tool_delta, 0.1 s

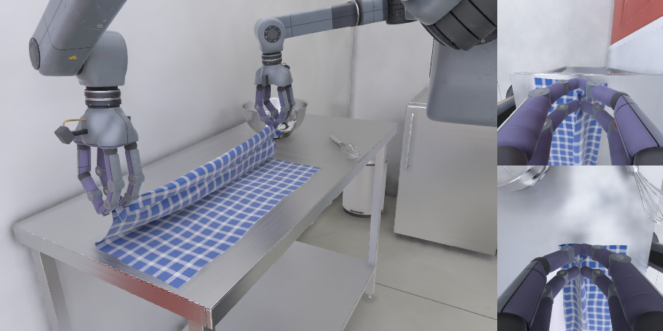R 75 316 1230, 6 99 9, 84 0 -54, 0, tips 22 -4 177, 22 8 178, -22 9 175, -22 -10 176. L -268 317 673, -5 99 -9, -84 1 54, 0, tips 22 4 176, 22 -8 177, -22 -9 176, -22 10 175. Camera 453, -1 35 93, 100 4 0

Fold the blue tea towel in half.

R499513512495500499500t500531480i500455469m500459473r500542473 L498477512505500499500t500469481i500545469m500543472r500459474
